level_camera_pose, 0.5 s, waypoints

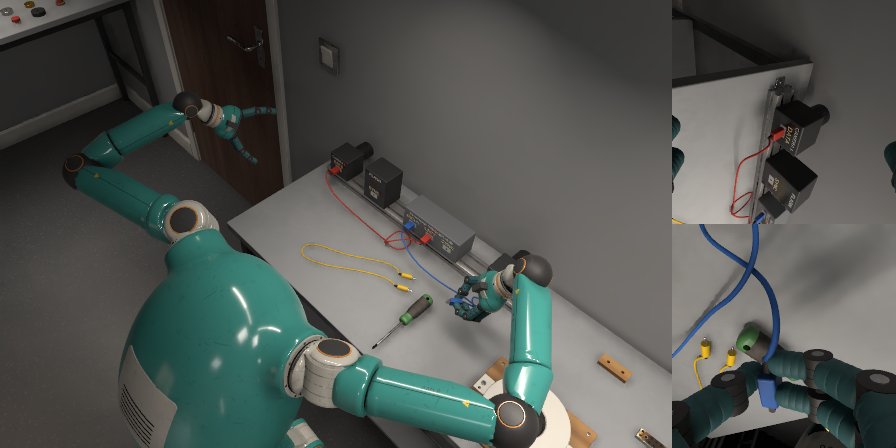R 290 1060 688, -41 88 25, -5 25 -97, 4, tips 0 -21 146, 12 -1 138, -12 1 139. L -211 974 1199, 70 65 30, 42 -71 56, 126, tips 0 75 145, 12 -74 147, -12 -74 147. Base. Camera 1165, 0 75 66, 100 0 0
R573765422459588525495525403004t500500500i500500500m500500500 L447743550570565530542429556126t500500500i500500500m500500500 B500500500

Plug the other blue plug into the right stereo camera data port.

R576766423456582537459518411000t500523490i500487492m500485491
